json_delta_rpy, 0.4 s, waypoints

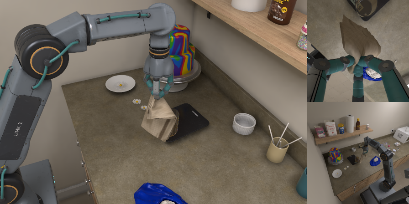R 566 62 284, 0 0 -100, 43 -90 0, 1, tips 0 -14 145, 7 2 144, -3 3 143. Camera 253 -604 844, 32 71 -62, 92 -40 1

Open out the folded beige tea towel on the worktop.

{"arm": {"position": {"x": -12.4, "y": -0.3, "z": -77.0}, "rotation": {"roll": 0.0, "pitch": 0.0, "yaw": -4.0}, "grip": 0.13, "thumb": {"thumb_x": 0.0, "thumb_y": 20.1, "thumb_z": -12.0}, "index": {"index_x": -25.6, "index_y": -12.8, "index_z": -21.1}, "middle": {"middle_x": 22.9, "middle_y": -14.6, "middle_z": -20.6}}}
